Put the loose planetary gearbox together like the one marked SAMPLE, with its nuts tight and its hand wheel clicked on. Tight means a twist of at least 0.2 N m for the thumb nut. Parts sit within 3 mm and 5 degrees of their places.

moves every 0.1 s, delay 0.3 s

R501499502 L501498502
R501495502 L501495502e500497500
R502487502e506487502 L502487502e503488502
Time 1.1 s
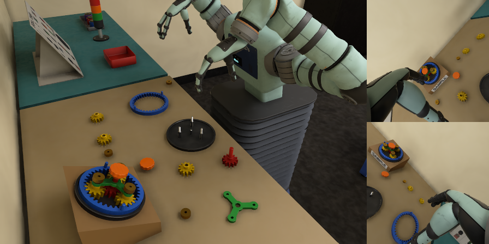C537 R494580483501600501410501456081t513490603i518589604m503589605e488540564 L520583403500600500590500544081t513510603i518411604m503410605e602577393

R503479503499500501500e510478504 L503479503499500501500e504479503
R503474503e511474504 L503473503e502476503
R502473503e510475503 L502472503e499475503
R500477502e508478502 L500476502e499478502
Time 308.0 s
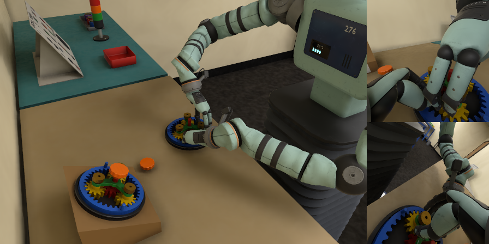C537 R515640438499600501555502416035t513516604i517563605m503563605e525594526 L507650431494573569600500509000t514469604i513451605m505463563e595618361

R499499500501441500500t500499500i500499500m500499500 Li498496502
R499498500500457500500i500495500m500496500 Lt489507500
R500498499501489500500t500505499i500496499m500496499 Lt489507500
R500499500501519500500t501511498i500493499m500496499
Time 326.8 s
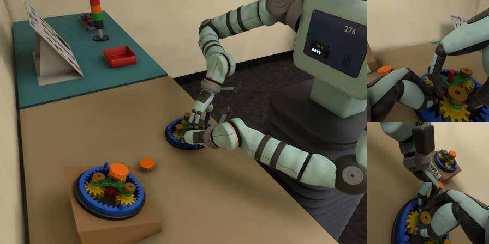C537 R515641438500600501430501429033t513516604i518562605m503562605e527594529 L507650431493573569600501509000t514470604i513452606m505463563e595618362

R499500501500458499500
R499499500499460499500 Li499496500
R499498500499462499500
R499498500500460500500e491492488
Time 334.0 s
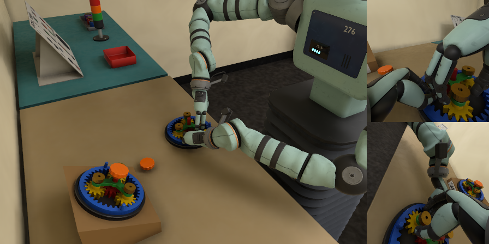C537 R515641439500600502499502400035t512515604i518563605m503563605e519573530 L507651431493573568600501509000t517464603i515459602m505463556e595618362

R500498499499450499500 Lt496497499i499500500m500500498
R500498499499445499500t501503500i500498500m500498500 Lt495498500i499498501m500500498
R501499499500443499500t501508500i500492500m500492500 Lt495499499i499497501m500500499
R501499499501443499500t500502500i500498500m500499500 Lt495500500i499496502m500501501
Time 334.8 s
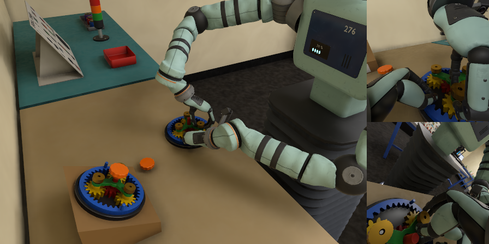C537 R515641439499600499600501495027t513520604i518559605m503560605e511578503 L507651431493573568600501509000t518467604i515457604m506463555e595618362

R500499501501535500500t501509497i500493498m500496499 Lt495499500i499498501
R501499502501551500500e506498540 Lt496496499i500501500m500500501
R501499502500556501500t503510498 Lt496494498i500503499m500499498
R500499501500558501500t505511497 Lt496495498i500502499m500500498
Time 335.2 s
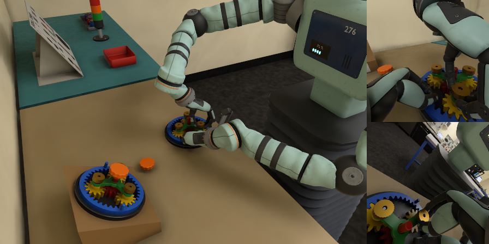C537 R515641438500600500600500500017t512526603i517555604m503555604e511578500 L507651431493573569600501509000t518467604i515457604m506464558e595618362

R501500501500558500500t507512497 Lt495496499i499500500m500500498
R501500501499556500500 Lt495497499m500500499
R502499501498548500500
R503499500499541500500
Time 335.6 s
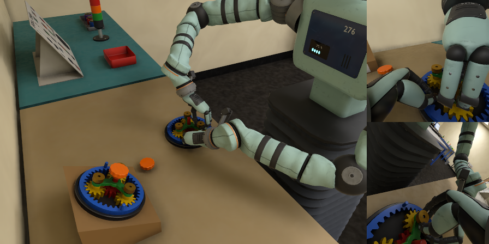C537 R514641438499600503557503418017t509524604i518555604m503553604e516575522 L507651431493573568600501509000t518467604i515458603m506463556e595618362

R504500499500537500500 Li500499501
R503500499499537500500 Lt495497499
R503500499499540500500t509513497 Lt495498499i499498501
R502499498500542501500t506509498m500499500 L502509500t495499500i499496502m500500501
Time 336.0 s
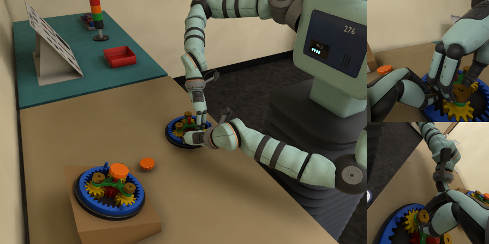C537 R514641439500600503495503400018t509524604i518555605m503553604e519572530 L507651431493573568600501509000t518467604i515459603m506463556e595618362

R501498498499536501500t502503499i500498499 Lt495500500i499495502
R501498498499523501500t500501500i500499500m500501500 Lm500500502
R501500498500494501500t500496500i500505501m500504500 Lt495500500i499496501m499500502
R501500499500467500500t500496500i500506501m500505500 Lt495501500i499495501m500500503
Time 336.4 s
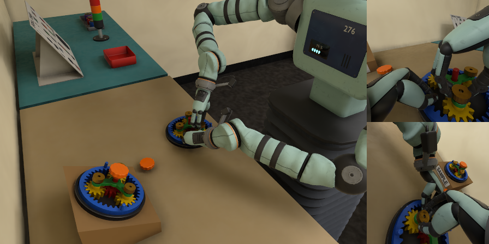C537 R514641440501600502445502416016t510525604i518554604m503553604e522580531 L507651431493573568600501509000t518467604i515459603m506463556e595618362

R500500500500458500500t501496500i500505500m500505500
R499499500500460499500t501494500i500505500m500506501 Lm500500503
R498498500500463499500t502495500m500505501 Lt495498500i499499501m500500502
R497498500500464500500m500504501 Lt496494498i500503499m499500500
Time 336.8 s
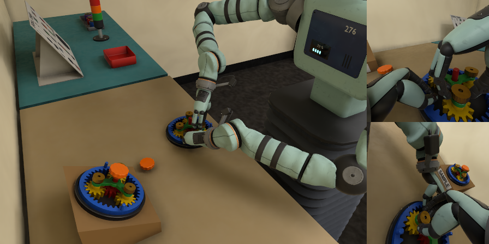C537 R515641439500600502471502404025t510520604i518559605m503557604e521576532 L507651431493573568600501509000t518467603i515457603m506463558e595618362

R498499500500461499500i500502501 Lt496492497i500505498m500500498
R499500499500456499500 Lt496494498i500502499
R500499499499450499500i500501500 Lt496497499i499500500m500500498
R501498499500445498500t501502501i500497500m500498501 Lt496498500i500499501
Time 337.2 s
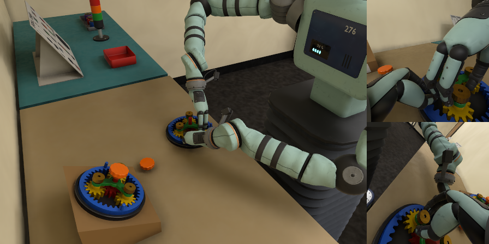C537 R515641439499600502527502404034t512516604i518562605m503562605e517569527 L507651431493573568600501509000t518466603i515458603m505463557e595618362

R501498499500443499500t501508501i500491500m500492501 Li499498501
R500499499500443499500t499502500i500498500m500499500 Lt494496499
R499500499501443499500t499506499i500495499m500497499 Lt494498499i499497501m500500501
R500500500501448500500t500511497i500492498m501495498 Lt494499499i499496501m500500502
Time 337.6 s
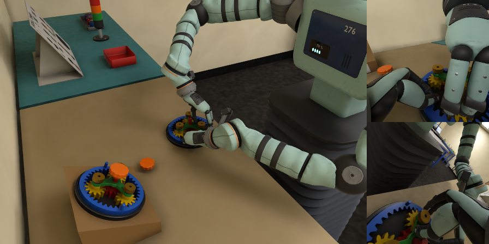C537 R515641439499600500588501453029t515519605i518560606m503560606e512575513 L507651431493573568600501509000t519468604i515458603m505463556e595618362

R500499500501476500500t500514496i500489497
R500499500501509500500t500511497 Lt494499500m500500503
R500499501501535501500i499493498m500497499e503498526 Lt495497499i499498501
R500499502500551501500 Lt495493498i500502500m499500500
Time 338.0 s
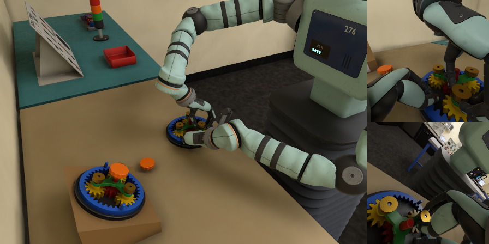C537 R516641439500600499599500516018t514525603i518555605m504556605e510576499 L507651431493573568600501509000t518468604i515458603m506463557e595618362

R500500501500556500500t501508498 Lt496492498i500504499m500500497
R500500500500557500500t502509498m500498500 Lt496494498i500503499
R499499500500557501500t504509498e511487539 Lt496497499i500501500
R499499501499555501500i499492498 Lt495499499i499499500m500500498
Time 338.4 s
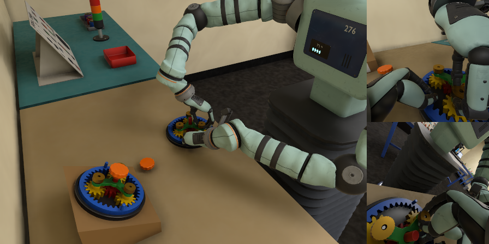C537 R515641439499600501587501450014t511527603i518554604m504554604e513575513 L507651431493573568600501509000t518466603i515458603m505463558e595618362

R500500501499548500500 Lt495500500i499497501m500500499
R502500502499541500500t507510497i499489497 Lt495500500m500500501
R503499501500538500500t503510497i500491498m500497499 Lt495499500i499498501
R503499500500537500500 Lt496497499i500500501m500500501
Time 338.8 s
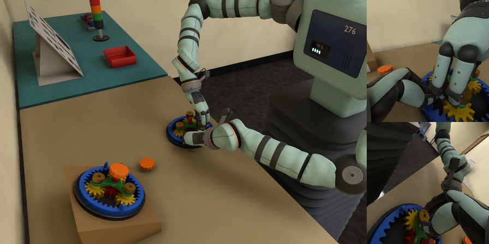C537 R514641439500600502523502403013t510528603i518554605m504553604e517569527 L507651431493573568600501509000t518466603i514458603m506463555e595618362

R502500500500540501500t506510497 Lm500500499
R502500500500542501500t507507498i499493498m500498499 Li500499500
R501499500499536501500t504502500i499498499m500499500 Lt495498500i499497501
R500499499500527502500t503499501i499500500m500502501 Lt495499500i499496501m500500501
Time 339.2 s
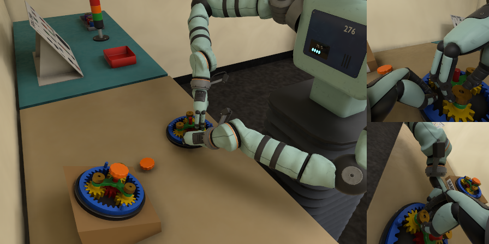C537 R515641439501600502473502404013t505528603i519555605m504553604e519571530 L507651431493573568600501509000t518466604i515459603m506463556e595618362

R500499499501515501500t502496501i500503500m500504501
Rt503495501i500503500m500504500 Lm500500502
Rt503495501i500503500m500504500 Lt495500500i499496502
R500499499500500501500t504493501i500506500m500506500
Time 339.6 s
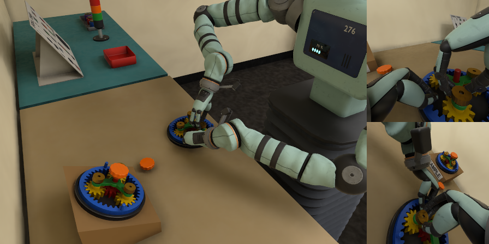C537 R515641440501600501432501427013t504528602i518555605m504553605e521582529 L507651431493573568600501509000t518466604i515459603m506463556e595618362

Rt506491501m500507501 Lt495499500i499497502
Rt508491501i500504500
Rt505495500 Lt495500500i499495502
Rt502500500i500499500m500500499 Lt495501500m500500501
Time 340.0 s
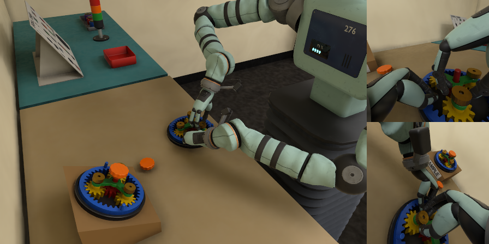C537 R515641439501600501431501428029t508519604i518561605m503560605e521583529 L507651431493573568600501509000t518467604i515459603m506463557e595618362

Rt500502500i500499500m500499500 Li499494502m500500502
R501499500
R500498500 Lt494501500m500500502
R499496500
R499494500 L502505499t494502500i498494502
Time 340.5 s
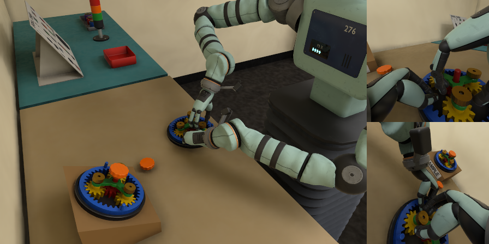C537 R515641439500600501431501428033t513516604i518562605m503562605e521583529 L507651431493573568600501509000t518467604i515459603m506463558e595618362

R500492500 L502498499t494503500i498492502m500500502
R500488499 L501493499t495504500i498492502
R501486499t500499500i500501500m500502500 L501490499t497503501m500500503
R502486499 L502488499i499496501
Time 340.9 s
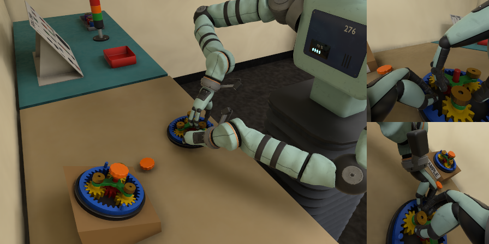C537 R515639440501600501431501428033t513516604i518562605m503561605e521582529 L507651432494573568600500509000t516468604i514456604m506463560e595618362

R503487499 L502489499
R503489499i500501500 L502491500
R502492500 L501494500
hold
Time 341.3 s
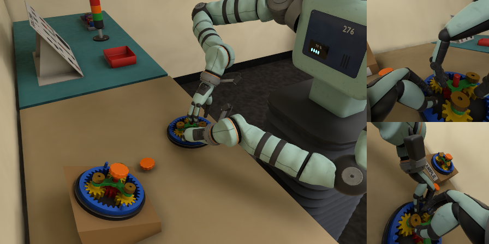C537 R514633439500600501431501428035t513516604i518563605m503563605e520578529 L507647431494573568600500509002t513471605i513450605m506463563e595617361

R501498499 L501498500
hold
hold
hold
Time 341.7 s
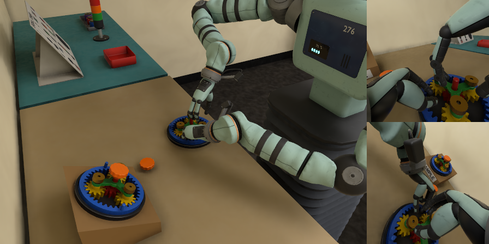C537 R515631439501600501431501428035t513516604i518563605m503563605e520577529 L507645431494573568600500509002t513471605i513450605m506463563e594617361

hold
hold
R502498499
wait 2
L502499502500504500500t500498500i500501500
L501500505500508500500t500496499i501503499m500500499
L500500504500509500500t500490497i501508497m500500498
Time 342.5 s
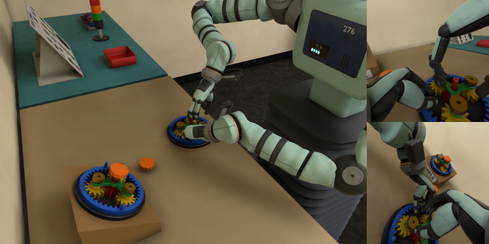C537 R515631439501600501431501428035t513516604i518563605m503563605e520577529 L507645431494573568600500509002t513471605i513450605m506463563e594617361

L500498504500509500500t499500500i500501500m499500500
L501497502501506500500
Lt500504501m500500501
L501498499500500500500
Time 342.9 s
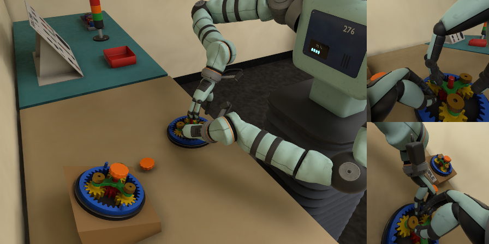C537 R515631439501600501431501428035t513516604i518563605m503563605e520577529 L507646434503573568600500496000t513466603i514454604m505463562e590612359

L501498500
hold
hold
hold
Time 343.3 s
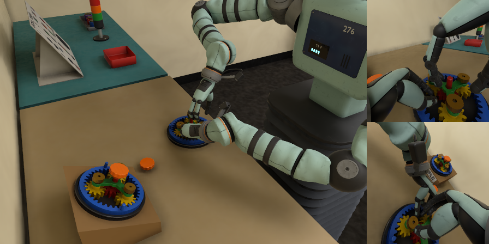C537 R515631439501600501431501428035t513516604i518563605m503563605e520577529 L507645434504573568600500495000t513469604i513452605m505463562e589612359

L502500501
L502502501
L502503501
L502504500
L501504500
L501504500
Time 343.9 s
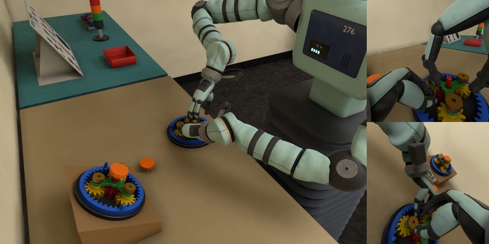C537 R515631439501600501431501428035t513516604i518563605m503563605e520577529 L507646434504573568600500495000t513469604i513452605m505463562e589612359

L502504500
L502503500
L502503499
L502503499
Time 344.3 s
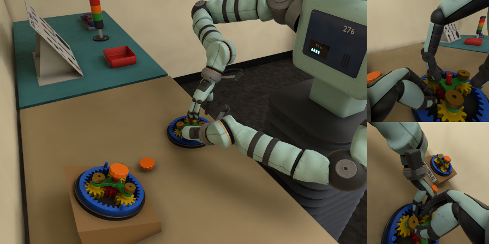C537 R515631439501600501431501428035t513516604i518563605m503563605e520577529 L507649434504573568600500495000t513469604i513452605m505463562e590613360

L501498500
hold
L501498500t499501500
hold
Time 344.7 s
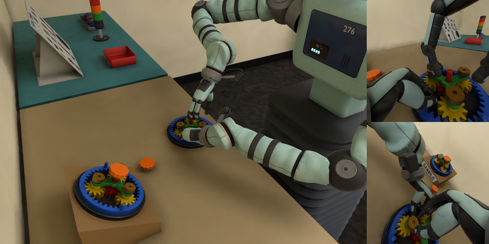C537 R515631439500600501431501428035t513516604i518563605m503563605e520577529 L507650434504573568600500495000t514469604i513452605m505463562e590613360

hold
hold
hold
L502501499
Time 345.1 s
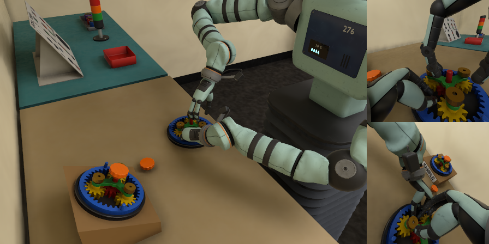C537 R515631439501600501431501428035t513516604i518563605m503563605e520577529 L507650434504573568600500495000t513470604i513452605m505463562e590613360

L501504500
L501506500t499500500
L502507500t499498499i500502499
L502508500t499492498i501507498m500500498
Lt500487495i502512495m500500497
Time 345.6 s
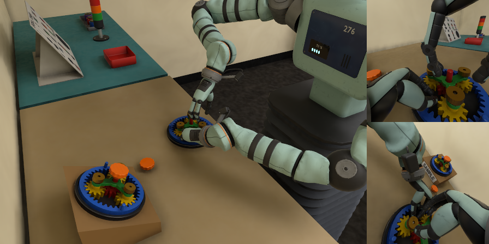C537 R515631439500600501431501428035t513516604i518563605m503563605e520577529 L507650434504573568600500495000t514470604i514452605m505463562e590613360

Lt500483493i503517492
L502507501500500498500t500488495i502512495m500500497
Lt498505502i499495502m501500502
Lm501501503
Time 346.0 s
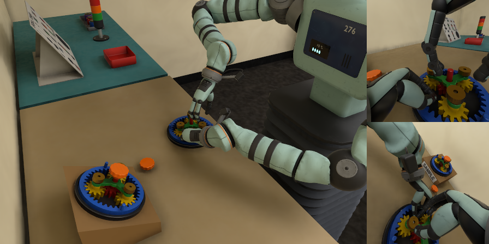C537 R515631439500600501431501428035t513516604i518563605m503563605e520577529 L507651434503573568600501495000t515464603i514457603m505463560e590613360

hold
R500499500500499500500 L502508501t497504501i499494502m500500502
R500499500500496500500 Lt496505501i499494502m500499502
R500499501500490500500 Li499493502
R501499501500475500500 Lt495506501i499492502
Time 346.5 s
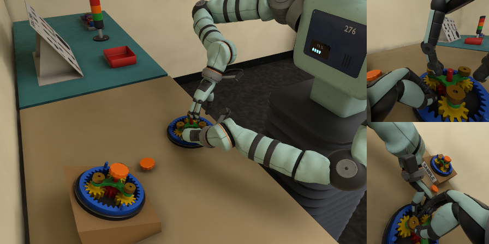C537 R515631439500600501431501428035t513516604i518563605m503563605e520577529 L507650434503573568600501495000t516466604i514456604m505464562e590613361

R501499501500461499500 Lt494507502i498491503m501499501
R500499501500455499500 Li498491503
R499499500499453500500 Lt493508502i498490503
R499505499499458500500 Li498489502
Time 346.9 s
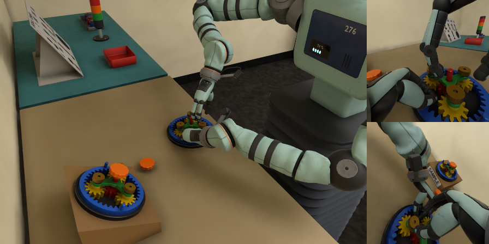C537 R516631439500600502454502411035t513516604i518563605m503563605e520572532 L507650434503573568600501495000t515467604i514455604m505464563e590613361

R498511498499466499500 Lt493509501i498489502
R499512498499477499500 Lt493510501i498488502
R500511500500487499500 Lt492510501
R501509501 Lt492510502
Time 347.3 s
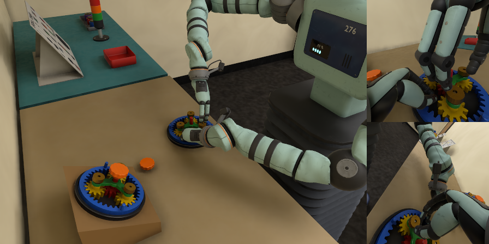C537 R516633439499600501517501401035t513516604i518563605m503563605e518567529 L507650434503573568600501495000t515467604i514454605m506463563e590613361

R500508500500499500500t500501500i500499500m500498500 Lt492510502i498489503
R500506500t500507500i500493500m500492500 Lt491510502
R500504500t500512500i500488500m500488500 Lt491511501i497489502m499500500
R500502500t500502500i500499500m500499500 Lt491511501
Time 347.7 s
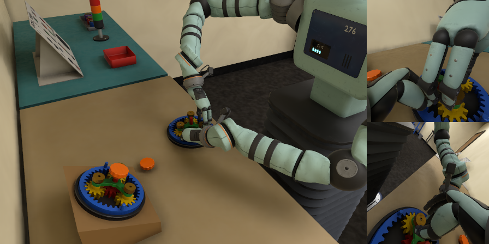C537 R516638439500600501534501406035t513516604i518563605m503563605e517571527 L507650434503573568600501495000t514468604i514452605m506463563e590613361

Rt501509498i499496499m500499499
Rt502519493i499490496m500497497 Lt490510502i497488502
Rt503528489i499483494m500492496
Lt490511501
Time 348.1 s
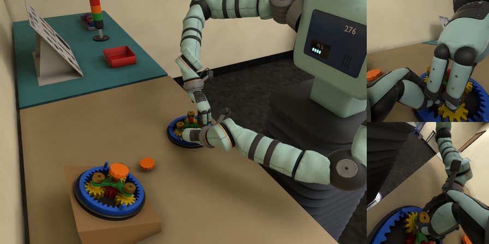C537 R516640439500600500534500406023t513521605i518557605m503556606e517572527 L507650434503572569600500495000t514469604i513452605m505463563e590613360

Rt503527489i499483494m500493498
L502509501
R500498499500503500500 Lt489511501
R500498499500507500500 Lt489511501
R500498499500510500500
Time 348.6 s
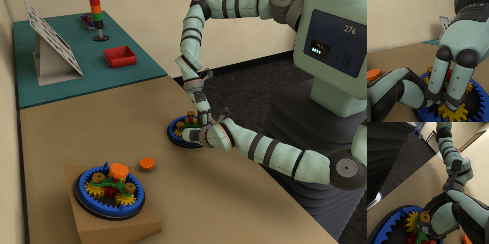C537 R516640439500600501534501406018t512524604i517555605m503554604e517572527 L507650434504572569600500495000t514469604i513452605m505463563e590613360

R500498499500512500500
R499498499500514500500
R499498499500514501500 Lt488512501
R499499499500514501500
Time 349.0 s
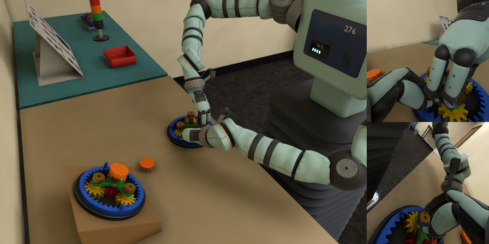C537 R516640439500600501523501403018t511524604i517555605m503554604e518571528 L507650434504572569600500495000t514469604i513452605m505463563e590613360

R498499499500514500500t508527489m501493497
R499499499500514500500
R499499499500514500500
R499499499500514500500 Lt487512501
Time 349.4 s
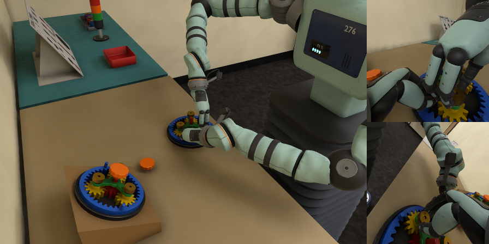C537 R516640439499600501505501400017t508524603i517555605m503554604e519571530 L507650434504572569600500495000t514469604i513452605m505463563e590613360

R499499499500514500500t511527489
R499499499500511500500
R499499499500507501500t513527489 Lt487513501
R499499499500505501500
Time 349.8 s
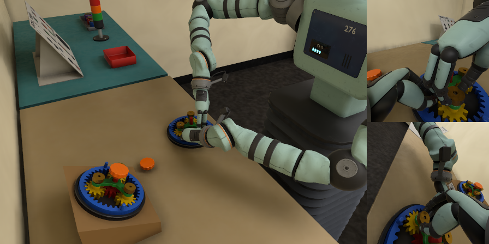C537 R516640439500600501484501401017t507524603i517555605m503553604e520573531 L507650434504572569600500495000t514469604i513452605m505463563e590613360

R500499499500505500500
R501498499500504499500 L502509500t487513500
R502498499500504500500t513527488m500497499 Li498491501
L503508500
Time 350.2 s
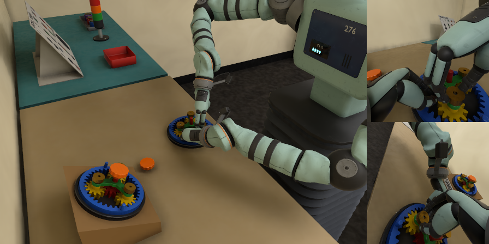C537 R515640439500600501472501404016t508524604i517554605m504552603e521576532 L507650434504572569600500495000t513469605i513450606m505463563e590613360

L503508500i498491501
Ri500482493 Lt487511500i498492502
Rt509523490i500482493m500495499 Li498494502
R500499499t503520491i500484494 L500500502500500500500t497499500i500502500
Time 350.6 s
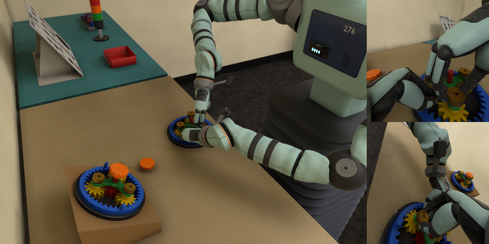C537 R515640439499600501468501405010t511529602i517553604m503550603e521577532 L507650434504572569600500495003t512472605i513449606m505463563e590613360

Rt503521491 Lt498496500i500503499
Rt505523490i500485494m500497499 Lt500495500i501505498
Rt506521491i499484494m500497500 Lt501494500i501504499
Lt500494499
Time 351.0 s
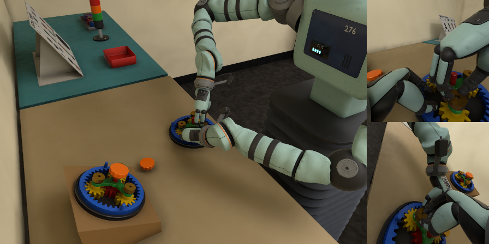C537 R515640439500600501467501405003t512532602i517550604m503546602e521577532 L507649433505573568600499494011t507478605i512445607m505463563e589612360

Rt507512495i498487495m500499500 Lt500493499i500502500
R501499500t507507497i498492496m500502500 Lt500493499
R501498500t506492503i499503500m500510502 L501501501t499494499
Rt504479504i500513501m500515502
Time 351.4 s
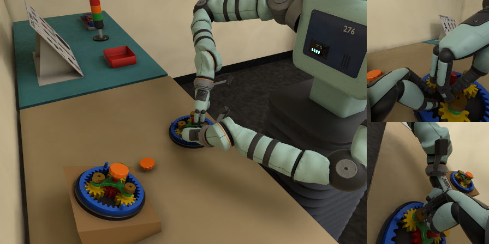C537 R515640439500600501467501406000t507538600i519548604m503544602e521577532 L507649434505573569600499494004t511474606i513451606m505463563e589612360

Rt504476504i500515501m500515502 Lt499497499
Rt505473504i500518501 Lt498498498
Rt507469504i500521501 Lt498498498
Rt508465505i499523502 Lt498499499
